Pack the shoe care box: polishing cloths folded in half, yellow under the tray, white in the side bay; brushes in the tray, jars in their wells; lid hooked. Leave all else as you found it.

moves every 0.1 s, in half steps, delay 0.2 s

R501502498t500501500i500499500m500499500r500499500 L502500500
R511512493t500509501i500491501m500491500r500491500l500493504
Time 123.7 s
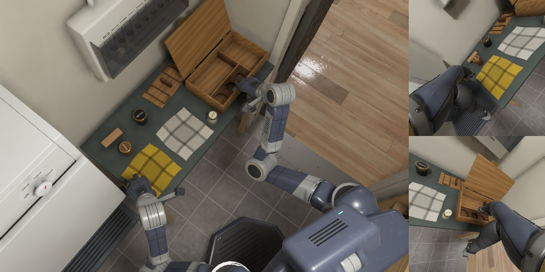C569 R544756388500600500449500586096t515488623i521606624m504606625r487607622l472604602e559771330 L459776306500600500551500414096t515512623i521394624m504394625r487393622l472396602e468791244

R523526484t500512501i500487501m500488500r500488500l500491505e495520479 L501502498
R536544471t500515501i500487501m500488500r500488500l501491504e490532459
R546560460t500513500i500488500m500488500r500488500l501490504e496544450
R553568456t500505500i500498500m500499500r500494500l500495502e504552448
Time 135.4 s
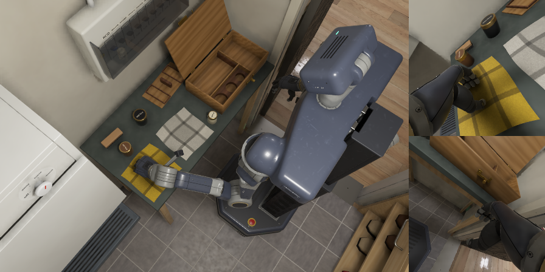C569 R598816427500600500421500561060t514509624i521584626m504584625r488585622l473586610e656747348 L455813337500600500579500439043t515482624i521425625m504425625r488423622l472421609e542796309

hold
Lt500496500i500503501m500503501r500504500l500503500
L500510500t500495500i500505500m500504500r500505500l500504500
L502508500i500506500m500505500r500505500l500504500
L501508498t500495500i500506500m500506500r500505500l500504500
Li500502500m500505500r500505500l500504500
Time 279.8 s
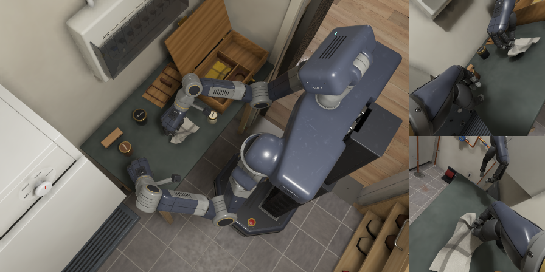C569 R478799373497600494433493426000t513536625i518551626m505551626r487547622l472549609e565780406 L454790329495599513540514410021t515471624i521436626m504436625r488435621l473433609e525788292

hold
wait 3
R508488506499504502500
R513472513499508504500
R520458522499512504500
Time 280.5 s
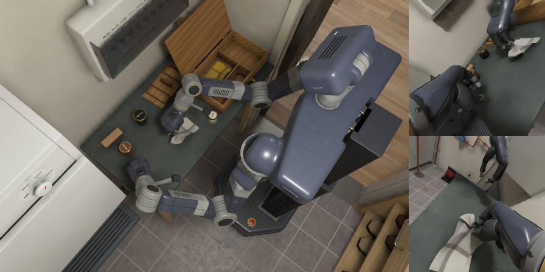C569 R478798373496600494433493427000t513536625i518551626m505551626r487547622l472549609e565781406 L454790329495599513540514410021t515471624i521436626m504436625r488435621l473433609e525788292

R524450529499514504500
R524446533499518504500
R524446533499520502500
R524448533497520503500
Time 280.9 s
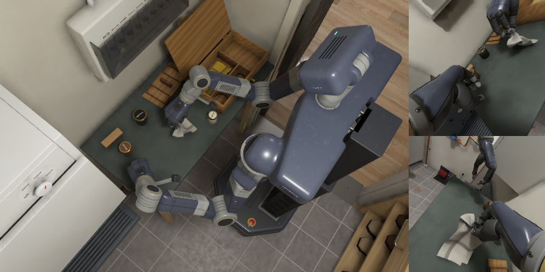C569 R482789378492599493427490433000t513536625i518551626m505551626r487547622l472549609e567782407 L454790329495599513540514410021t515471624i521436626m504436625r488435621l473433609e525788292

R523450538497520503500
R526452539499520502500
R526452539499520502500
R528454541499524502500
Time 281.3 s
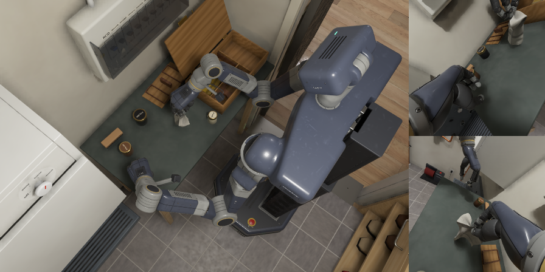C569 R487776386488599493416486447000t513536625i518551626m505551626r487547622l472549609e568783409 L454790329495599513540514410021t515471624i521436626m504436625r488435621l473433609e525788292

R531458542499526502500
R531464542499526502500
R528468539499524502500
R522476530500518502500
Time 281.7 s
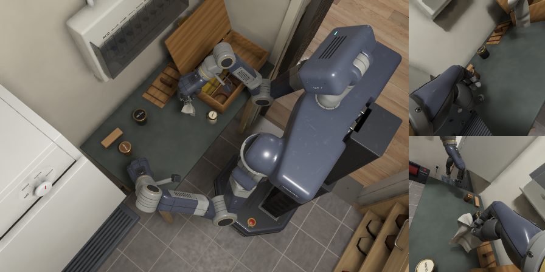C569 R493768394485599494409484461000t513536625i518551626m505551626r487547622l472549609e568783410 L454790329495599513540514410021t515471624i521436626m504436625r488435621l473433609e525788292

R515484521500512500500
R509492512500506500500
R505498503
hold
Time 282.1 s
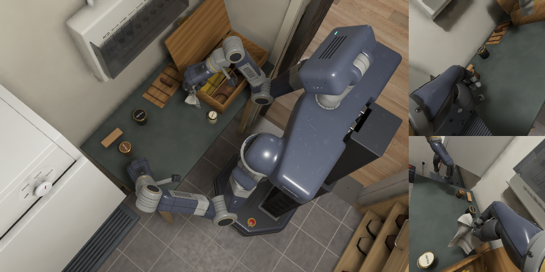C569 R496763401483598495405483473000t513536625i518551626m505551626r487547622l472549609e568782412 L454790329495599513540514410021t515471624i521436626m504436625r488435621l473433609e525788292

hold
hold
hold
hold
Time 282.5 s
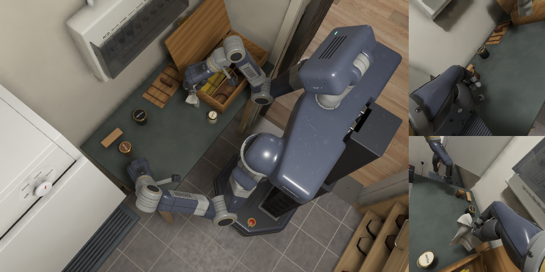C569 R497763401483598495405483473000t513536625i518551626m505551626r487547622l472549609e568782412 L454790329495599513540514410021t515471624i521436626m504436625r488435621l473433609e525788292

hold
hold
hold
hold
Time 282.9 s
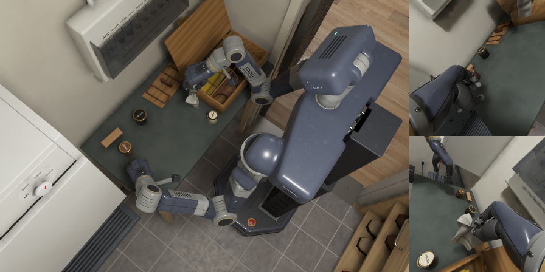C569 R496763401483598495405483473000t513536625i518551626m505551626r487547622l472549609e568782412 L454790329495599513540514410021t515471624i521436626m504436625r488435621l473433609e525788292

hold
hold
hold
hold
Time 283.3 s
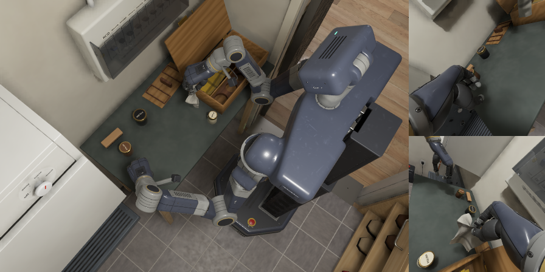C569 R496763401483598495405483473000t513536625i518551626m505551626r487547622l472549609e568782412 L454790329495599513540514410021t515471624i521436626m504436625r488435621l473433609e525788292

hold
hold
hold
hold
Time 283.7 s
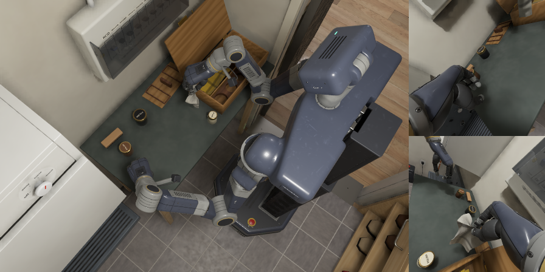C569 R496763401483598495405483473000t513536625i518551626m505551626r487547622l472549609e568782412 L454790329495599513540514410021t515471624i521436626m504436625r488435621l473433609e525788292

hold
hold
hold
hold
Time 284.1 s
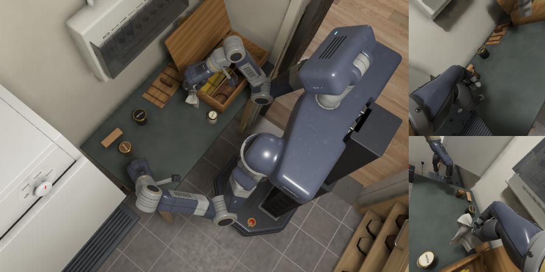C569 R496763401483598495405483473000t513536625i518551626m505551626r487547622l472549609e568782412 L454790329495599513540514410021t515471624i521436626m504436625r488435621l473433609e525788292

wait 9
R512496516500506500500
R524492531500512500500
R536488547500516500500
R543486558500520500500
R546486563500524500500e506502509
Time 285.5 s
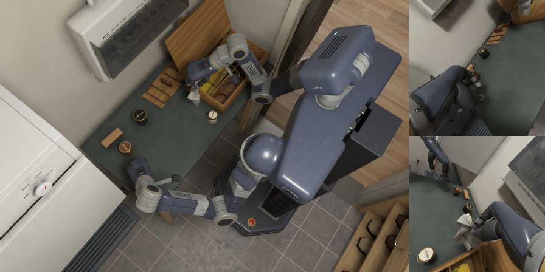C569 R500761405483598496404483478000t513536625i518551626m505551626r487547622l472549609e569783413 L454790329495599513540514410021t515471624i521436626m504436625r488435621l473433609e525788292

R546488563500524500500
R548490563500522500500
R550494562502524500500
R549498560501524498500
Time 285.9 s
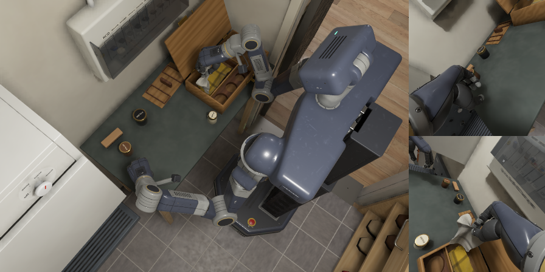C569 R509758419482598499402482495000t512536625i518551626m505551626r487547622l472549609e570783415 L454790329495599513540514410021t515471624i521436626m504436625r488435621l473433609e525788292

R551500560500524498500
R551500560500526500500e534506547
R553500557500526500500e553504574
R555502557500526500500e559502576
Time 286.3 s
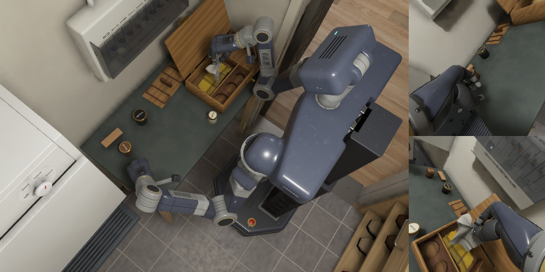C569 R521757434483598503403482516000t512536625i518551626m505551626r487547622l472549609e575784422 L454790329495599513540514410021t515471624i521436626m504436625r488435621l473433609e525788292

R555504557500524500500e559500564
R556502554500524500500e559496556
R558500554500526500500e559494548
R558504554500524498500e555498530
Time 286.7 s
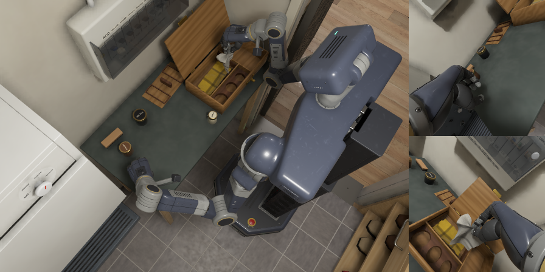C569 R533757446483598506408482534000t512536625i518551626m505551626r487547622l472549609e589785436 L454790329495599513540514410021t515471624i521436626m504436625r488435621l473433609e525788292

R558508552500520500500e546504512
R561512547500518500500e542512494
R562518543500518500500
R559530533502520500500
